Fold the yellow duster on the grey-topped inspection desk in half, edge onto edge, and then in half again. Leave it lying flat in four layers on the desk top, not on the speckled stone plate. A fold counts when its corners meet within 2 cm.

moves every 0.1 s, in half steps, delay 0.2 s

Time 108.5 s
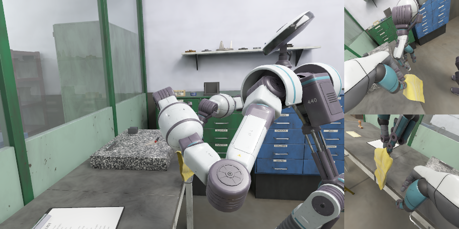C511 R523617552511597480401508486017t522532653i523584655m509555593e616569656 L503591522508600499486500401000t522457654i525438654m509444578e534590409

hold
hold
hold
hold
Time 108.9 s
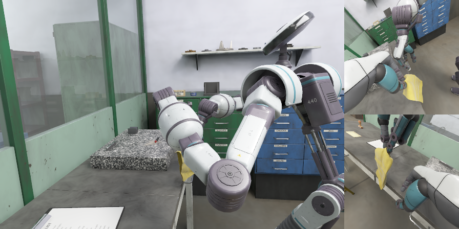C511 R523617552511597480401508486017t522532653i523584655m509555593e616569656 L503591522508600499486500401000t522457654i525438654m509444578e534590409

hold
hold
hold
hold
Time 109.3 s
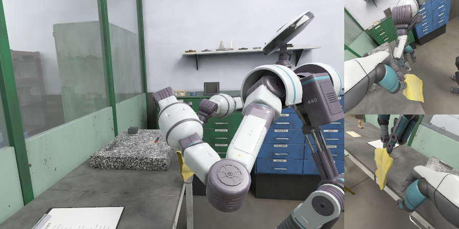C511 R523617552511597480401508486017t522532653i523584655m509555593e616569656 L503591522508600499486500401000t522457654i525438654m509444578e534590409

hold
hold
hold
hold
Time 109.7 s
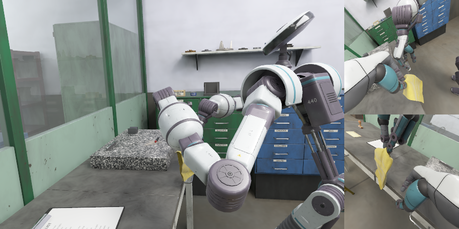C511 R523617552511597480401508486017t522532653i523584655m509555593e616569656 L503591522508600499486500401000t522457654i525438654m509444578e534590409

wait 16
L513510498
L524520495
L527534493
L521542495
L506546498
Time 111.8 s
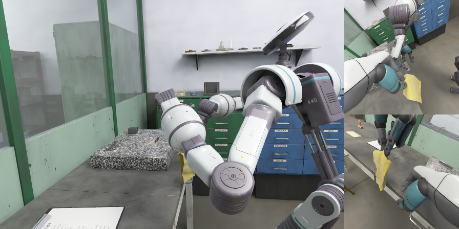C511 R523617552511597480401508486017t522532653i523584655m509555593e616569656 L506594522508600499486500401000t522457654i525438654m509444578e536592408

L490546503
L470542507
L455538510
L439536512
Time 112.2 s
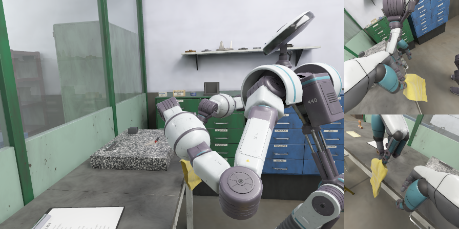C511 R523617552511597480401508486017t522532653i523584655m509555593e616569656 L506604522508600499486500401000t522457654i525438654m509444578e542595407

L429538514
L418540517
L417544518
L415548519e457482519
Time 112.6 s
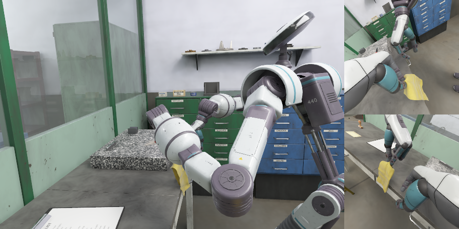C511 R523617552511597480401508486017t522532653i523584655m509555593e616569656 L492612525509600499485500401000t522457654i525438654m509444578e535593410

L417552518
L416554516
L418554517
L421554517
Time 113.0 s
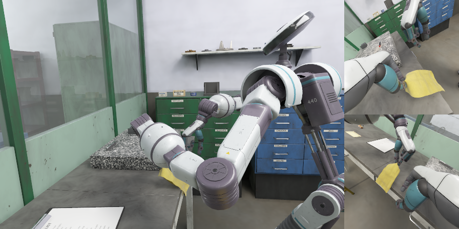C511 R523617552511597480401508486017t522532653i523584655m509555593e616569656 L477621528509600498485500401000t522457654i525438654m509444578e528590413

L424554515
L429548514
L438540513
L449528512501498502500
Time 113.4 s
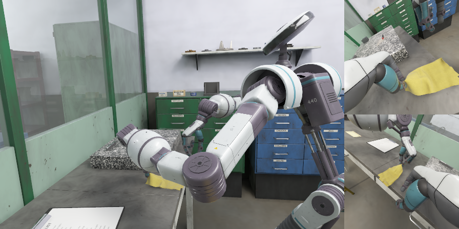C511 R523617552511597480401508486017t522532653i523584655m509555593e616569656 L461632531509600498485500401000t522457654i525438654m509444578e519588419

L464520508
L476510505
L487504502
L494500502
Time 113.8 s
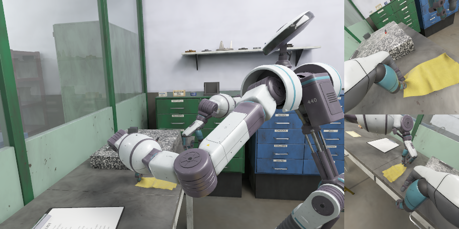C511 R523617552511597480401508486017t522532653i523584655m509555593e616569656 L451638533509600499486500401000t522457654i525438654m509444578e513586424

hold
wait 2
L500504500t501487496i502510496m500501501
L500508500t500496498i500497500m500501506
L500510500t500507499i498483502m500500509
